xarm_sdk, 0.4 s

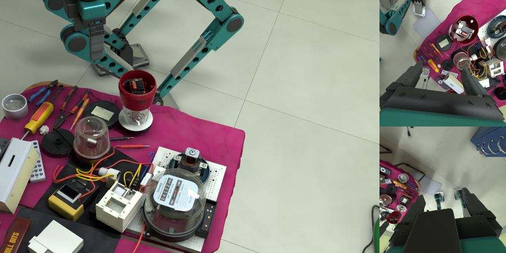R 472 21 366, 0 0 -100, 0 -100 0, 94. L 303 408 273, 0 0 -100, 0 100 0, 94. Camera 584 1290 1065, -37 -55 -75, -89 43 12
right.set_servo_cartesian([472.3, 20.6, 365.9, 180.0, 0.0, 0.0])
right.set_gripper_position(850)
left.set_servo_cartesian([302.6, 407.8, 273.2, 180.0, 0.0, -180.0])
left.set_gripper_position(850)

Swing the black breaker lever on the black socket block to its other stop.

left.set_servo_cartesian([301.6, 418.5, 269.2, 179.5, -0.1, -182.0])
left.set_gripper_position(458)
